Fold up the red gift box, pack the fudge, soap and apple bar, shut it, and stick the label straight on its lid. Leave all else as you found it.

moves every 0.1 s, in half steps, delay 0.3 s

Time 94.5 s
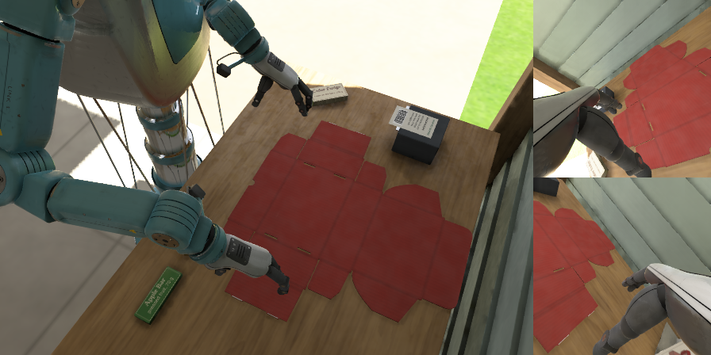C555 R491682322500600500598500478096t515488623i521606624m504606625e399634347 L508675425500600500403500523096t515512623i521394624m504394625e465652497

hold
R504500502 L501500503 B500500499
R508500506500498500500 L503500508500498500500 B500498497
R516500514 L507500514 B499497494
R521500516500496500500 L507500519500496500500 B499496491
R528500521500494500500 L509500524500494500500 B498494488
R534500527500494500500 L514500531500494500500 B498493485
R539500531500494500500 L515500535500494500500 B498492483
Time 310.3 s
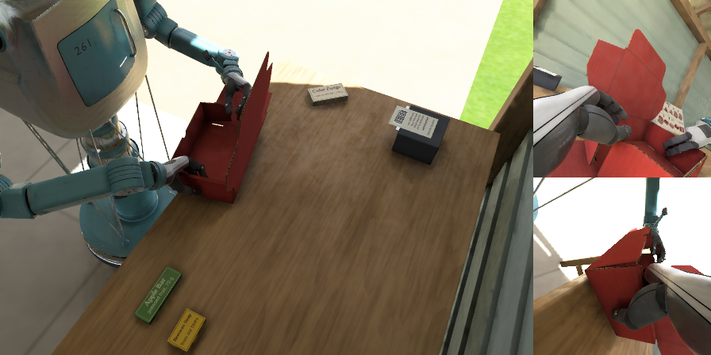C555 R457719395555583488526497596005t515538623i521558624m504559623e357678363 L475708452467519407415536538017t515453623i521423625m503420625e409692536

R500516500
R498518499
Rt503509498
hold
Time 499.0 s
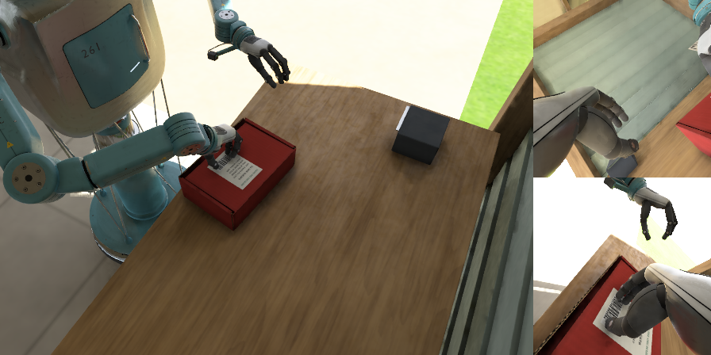C555 R472703408501600501561499579036t515521624i521572625m504572625e393660362 L507684457552564443457577548034t515477624i521429625m504429625e453666566

hold
hold
R497500501t500503500i500497500m500497500
Rt500505500i500495500m500495500
R497502501m500495500
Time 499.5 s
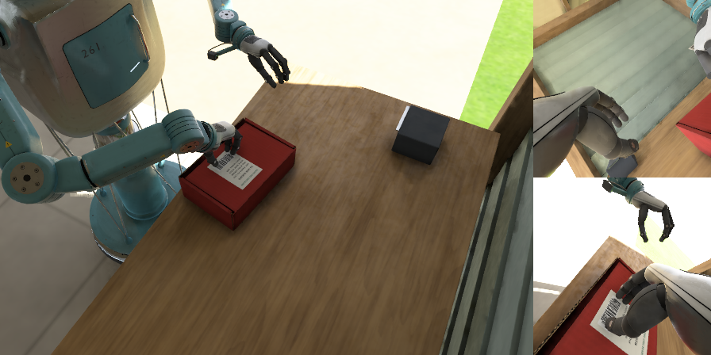C555 R472701408501600502561498579036t515522624i521572625m504573625e393659362 L507684457552564443457577548034t515477624i521429625m504429625e453666566

Rt500504500i500495500m500495500
R499504502t500504500i500495500m500495500
R500508500t500504500i500495500m500495500
R500512500t500504500i500495500m500495500
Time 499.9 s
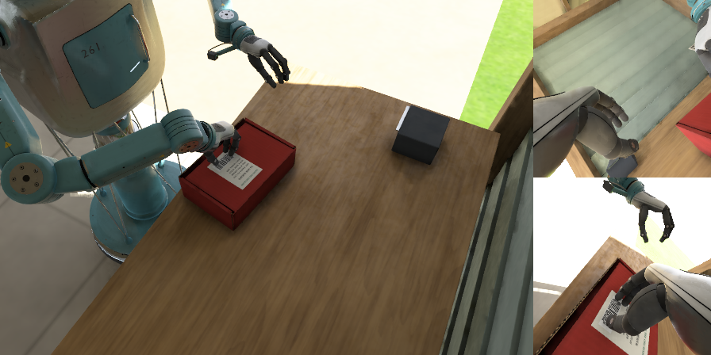C555 R472701408501600502561498579027t515526624i521568625m504568625e393659362 L507684457552564443457577548034t515477624i521429625m504429625e453666566

R500514500t500504500i500495500m500495500
R500514500t500504500i500495500m500494500
R500512500t499504500i500495500m500495500
Rt499505500
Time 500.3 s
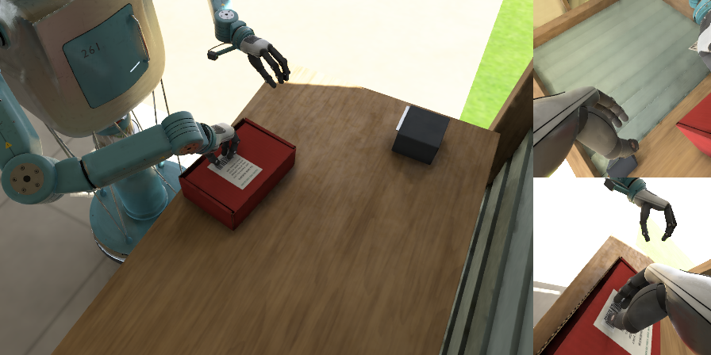C555 R472703408501600502561498579016t516530624i521562625m504562626e392660362 L507684457552564443457577548034t515477624i521429625m504429625e453666566

R500512500t499505500
Rt500504499i500497499m500498499
Rt500513496i499493497m501496498
Rt501520492i499489495m501494497
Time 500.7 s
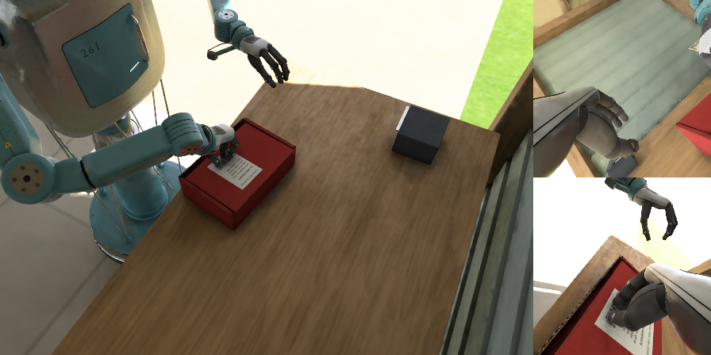C555 R472703408501600501561498579009t516532625i521556626m504556626e392660362 L507684457552564443457577548034t515477624i521429625m504429625e453666566

Rt501521493i499490496m501495498
R501506503t502516493i499491496m500496498
R500496500t502517493i499489495m500497498
R503486499t502514494i500490496m500498499
R513478491t502512495i500491496
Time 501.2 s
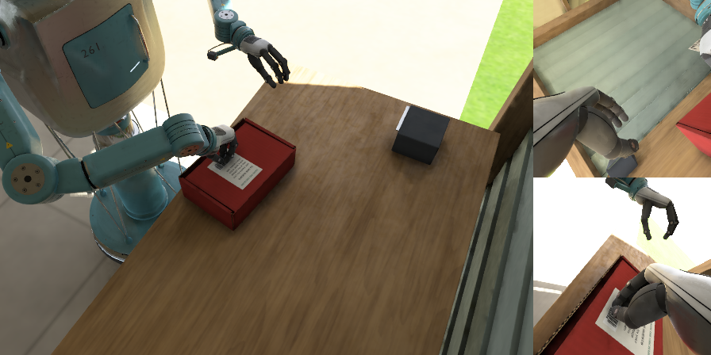C555 R472704408501600501561498579000t515542622i521551623m505551623e392660362 L507684457552564443457577548034t515477624i521429625m504429625e453666566

R523480484t500494503i501504502m500506503
R531492477
R532506473
R522514481
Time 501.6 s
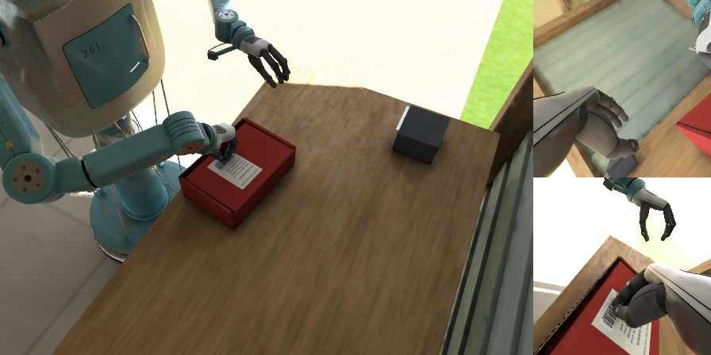C555 R473702408501600502561498579000t515544622i521551624m505551623e393659362 L507684457552564443457577548034t515477624i521429625m504429625e453666566

R510516492i500501500
R503516497
R502514501
R500512500
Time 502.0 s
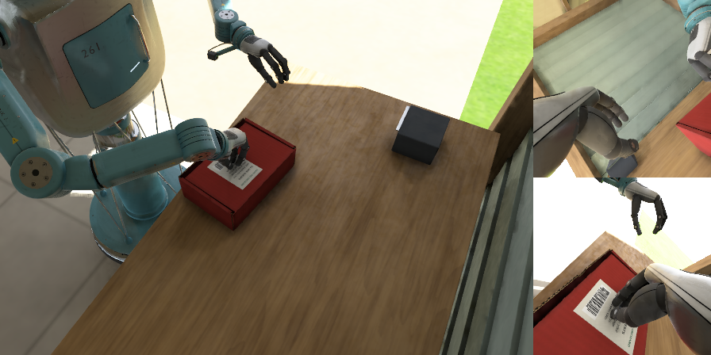C555 R479702403501600502561498579003t514538625i521555626m505556625e397657364 L507684457552564443457577548034t515477624i521429625m504429625e453666566

hold
Rt500501499
hold
hold
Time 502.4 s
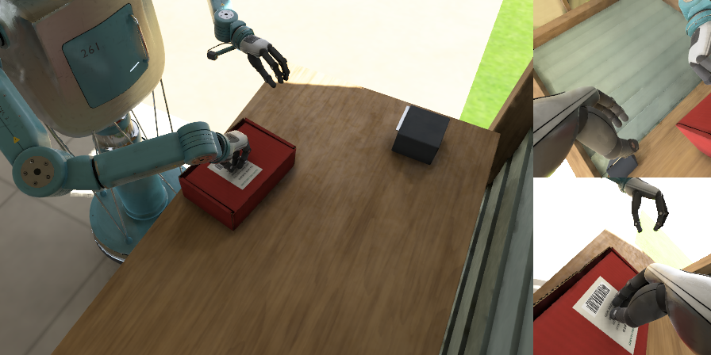C555 R479703402501600502561498579004t515537625i521556625m505556625e398658364 L507684457552564443457577548034t515477624i521429625m504429625e453666566

hold
R499500502t500502500
R501490498m499500500
R513482491
R524482482t500500501
R531494477t500499500
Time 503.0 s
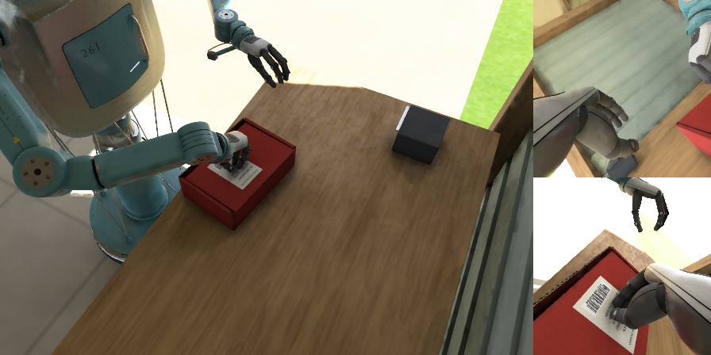C555 R479703402501600501561498579003t515537624i521556625m505556625e398658364 L507684457552564443457577548034t515477624i521429625m504429625e453666566

R531506475t500499500
R523514484
R510516493
R501514498
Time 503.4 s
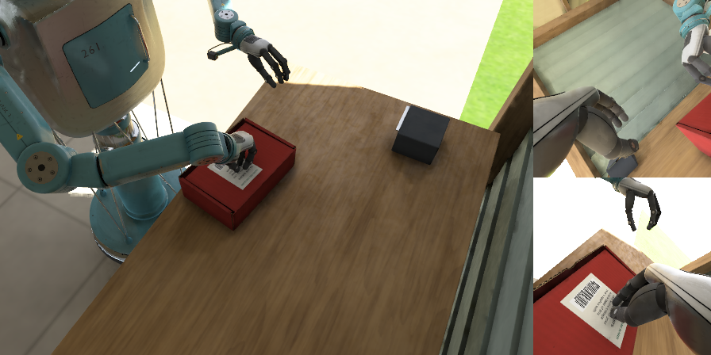C555 R484701399501600502561498579003t515538625i521556625m504556625e401655365 L507684457552564443457577548034t515477624i521429625m504429625e453666566

R500512500
hold
hold
hold
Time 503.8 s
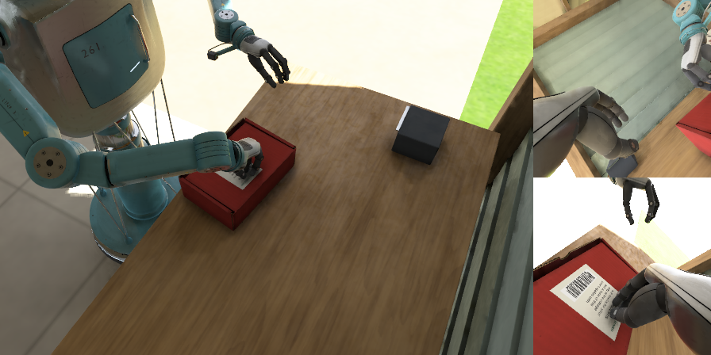C555 R487703397501600502561498579003t515538624i521556625m504556625e404655368 L507684457552564443457577548034t515477624i521429625m504429625e453666566

R498508499
R498506499
hold
R500504500t499500501
R501504498
R504504495t499499501
R507506494t498499500
R507506494
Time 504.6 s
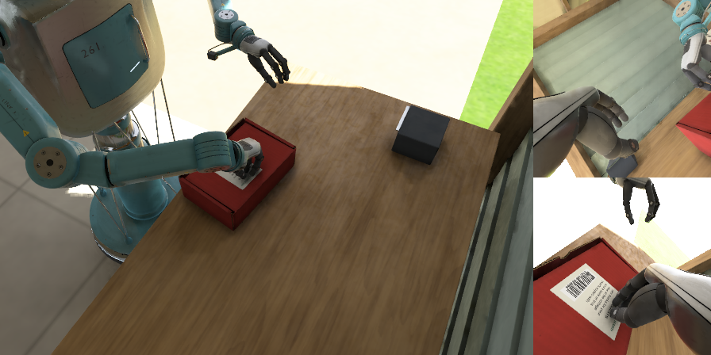C555 R487703397501600502561498579003t516538624i521556625m504556625e404655368 L507684457552564443457577548034t515477624i521429625m504429625e453666566

R504506495
Rt496498500
hold
Rt496498500
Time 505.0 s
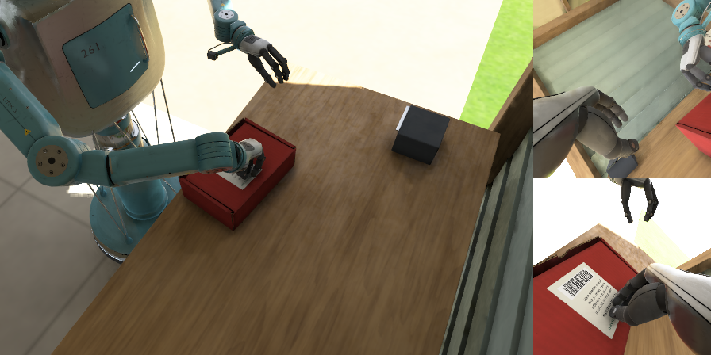C555 R488703396501600502561498579002t517539625i521556625m504556625e405654368 L507684457552564443457577548034t515477624i521429625m504429625e453666566

R501504498t496497500
R498496499
R493488501
R472484509t500499500e474498475
R448488518t502501500
R434494525
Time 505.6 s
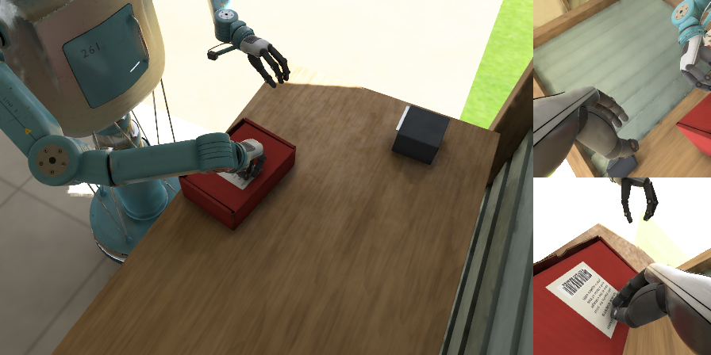C555 R488703396501600502561498579004t514537624i521556625m504556625e405654368 L507684457552564443457577548034t515477624i521429625m504429625e453666566

R433502526
R442510526t501501500
R453514525
R474518514
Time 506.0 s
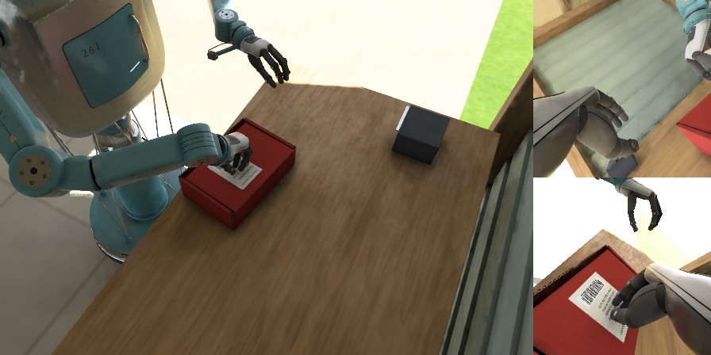C555 R478700399501600501561498579004t514537624i521556625m504556625e396656362 L507684457552564443457577548034t515477624i521429625m504429625e453666566

R491518505
R500514500
R500510500
hold
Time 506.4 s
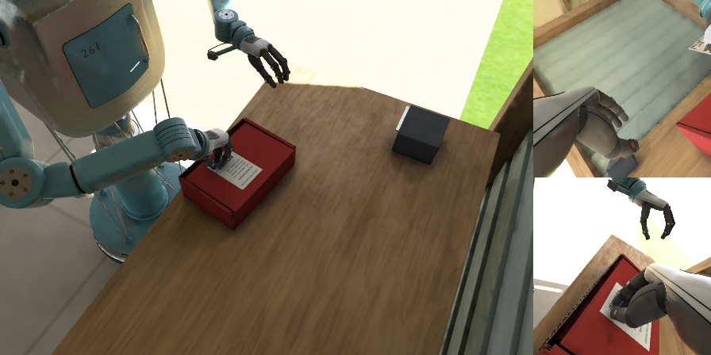C555 R468703404501600501561498579003t515538624i521556625m504556625e388659359 L507684457552564443457577548034t515477624i521429625m504429625e453666566

R501510498
R502512496
R504510495
R514510489m501500500
R524510482
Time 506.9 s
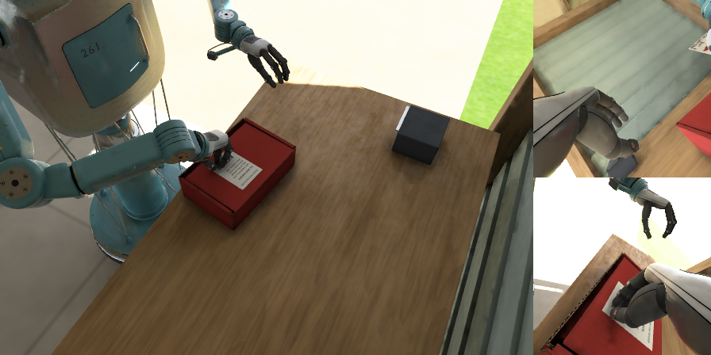C555 R468704404501600502561498579003t515538624i521556625m504556625e388660359 L507684457552564443457577548034t515477624i521429625m504429625e453666566

R529510476t496499501
R527510475t495498501
R520510481t494497501
R515510487t494496501
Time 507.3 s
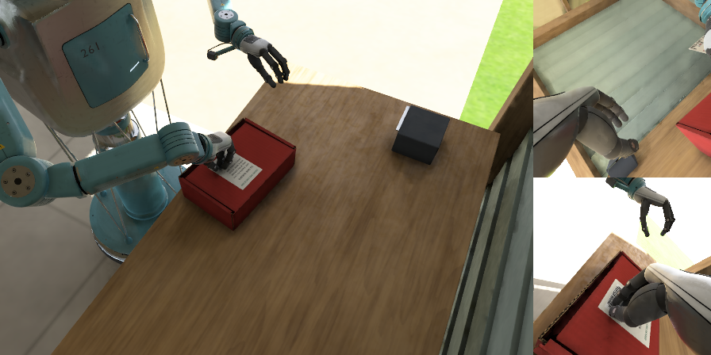C555 R471704402501600502561498579001t519539624i521556625m504556625e390659360 L507684457552564443457577548034t515477624i521429625m504429625e453666566

R509510489t493495501
R506510492t493494501m499501501
R505510494t492494501
R505510494t493493501
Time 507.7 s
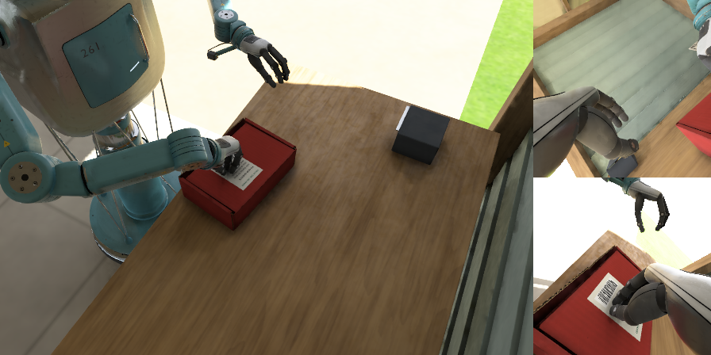C555 R475704399501600502561498579000t518541624i521555625m505555625e393658361 L507684457552564443457577548034t515477624i521429625m504429625e453666566

R509510489t493493501
R513510486
R517510482
R522510477t494494501
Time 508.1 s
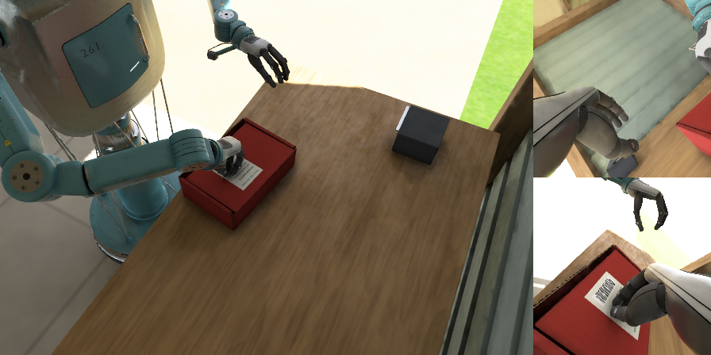C555 R476703398501600502561498579001t516540624i521556625m504555625e394658362 L507684457552564443457577548034t515477624i521429625m504429625e453666566

R527508475
R529508476m501501501
R519508482t496495500
Rm501500500
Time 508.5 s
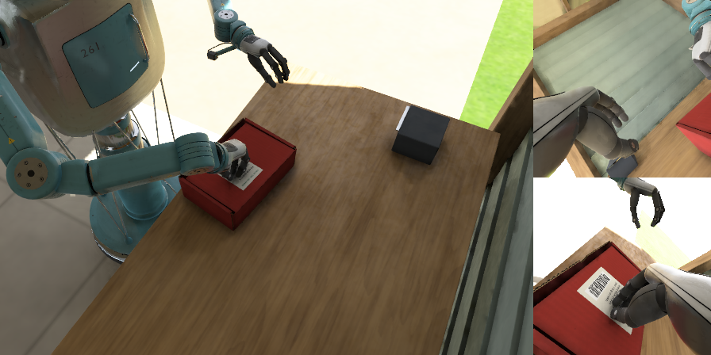C555 R479703396501600502561498579003t514538624i521556625m504556625e397657363 L507684457552564443457577548034t515477624i521429625m504429625e453666566

Rt497497500m500500499
Rt499498501
R502508496m499500500
R501498498t500499501
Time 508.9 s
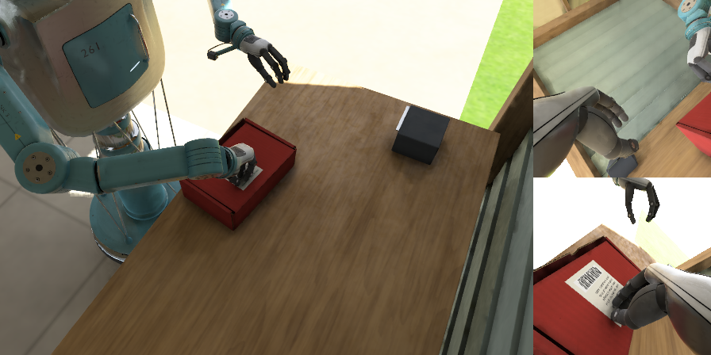C555 R483703393501600502561498579006t512535624i521556625m505556626e400655364 L507684457552564443457577548034t515477624i521429625m504429625e453666566

R499484502
R493464497t501500500
R485454493t502503500
R489470495t503503499
R496490498
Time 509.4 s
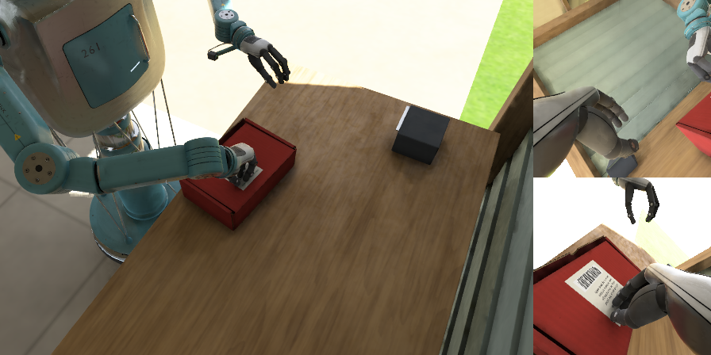C555 R483702393501600502561498579006t512535625i521556625m504556625e400655364 L507684457552564443457577548034t515477624i521429625m504429625e453666566

hold
hold
R474492484501512498500t500497500i500503500m500503500e465496475
R448484465501524498500t500491500i500509500m500508500
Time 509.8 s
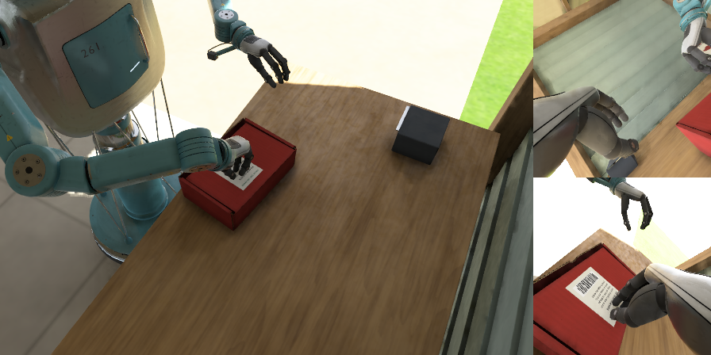C555 R481695392501600502561498579003t515538624i521556625m504556625e398653361 L507684457552564443457577548034t515477624i521429625m504429625e453666566

R434480456501530498500t500486500i500514500m500514500
R436480457503530497500t500483500i500517500m500516500
R437480460503528499500t500482500i500518500m500517500
R439480461501528498500t500484500i500516500m500516500
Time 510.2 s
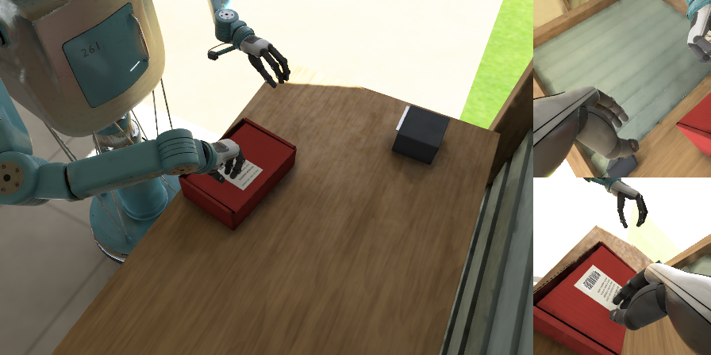C555 R474693387502600501570497571013t515533624i521561625m504561625e391652356 L507684457552564443457577548034t515477624i521429625m504429625e452666566

R438480463501530498500i500510500
R440480463503530499500
R441478462503530499500
R443476461503528499500
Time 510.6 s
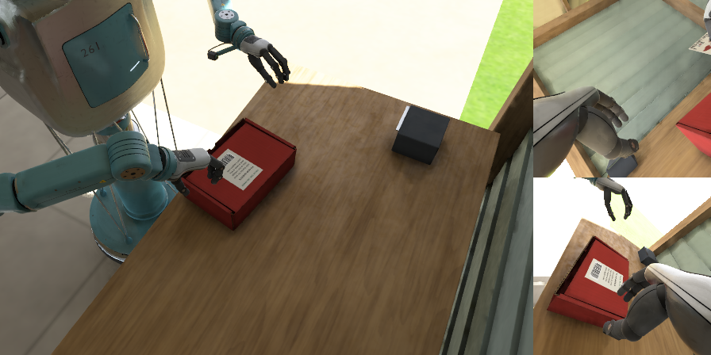C555 R460688378505600502584495554054t515513624i521582625m504581626e372651349 L507684457552564443457577548034t515477624i521429625m504429625e452666566

R441478462501528498500
R440480463501530498500
R438478463501530498500
R443478467503526499500
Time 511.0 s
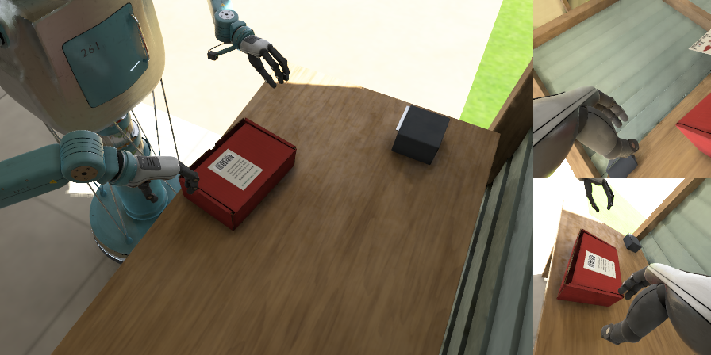C555 R447683370507600502594493534060t515509624i521584625m504584625e355647345 L507684457552564443457577548034t515477624i521429625m504429625e452666566

R465488480503516499500
hold
R501500498
hold
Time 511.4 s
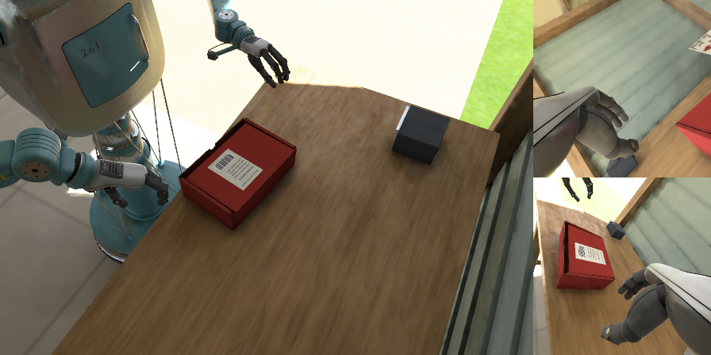C555 R435679362509600501599491513060t515509624i521584625m504584625e338639345 L507684457552564443457577548034t515477624i521429625m504429625e452666566

hold
hold
hold
hold
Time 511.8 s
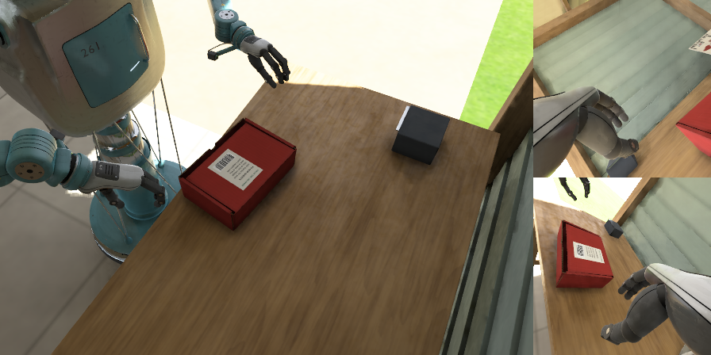C555 R434679362509600502599491513060t515509624i521584625m504584625e336638345 L507684457552564443457577548034t515477624i521429625m504429625e452666566

hold
hold
hold
hold
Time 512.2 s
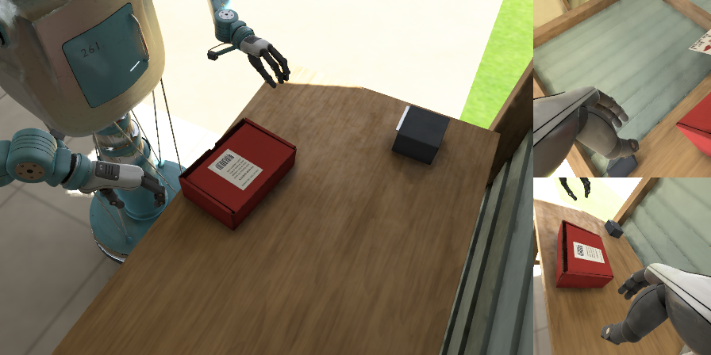C555 R434679362509600502599491513060t515509624i521584625m504584625e336638345 L507684457552564443457577548034t515477624i521429625m504429625e452666566

hold
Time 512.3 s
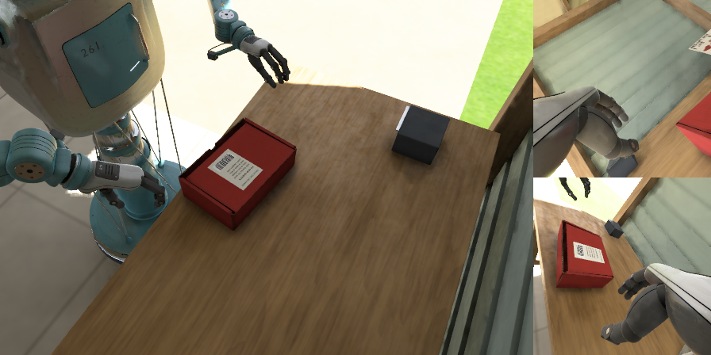C555 R434679362509600502599491513060t515509624i521584625m504584625e336638345 L507684457552564443457577548034t515477624i521429625m504429625e452666566

hold
hold
hold
hold
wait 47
done
